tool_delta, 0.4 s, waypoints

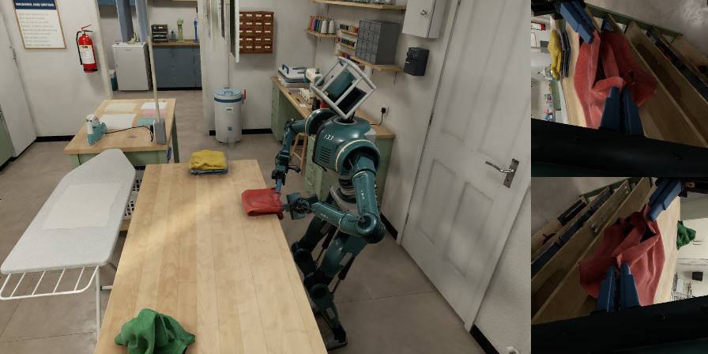R 81 876 1557, -17 50 -85, -7 -87 -49, 4. L 107 874 1412, -47 50 73, 24 86 -44, 3. Base. Camera 1790, 1 46 89, 100 -2 0

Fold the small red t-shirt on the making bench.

R500500500500500500516 L500500500500500500515 B499500500
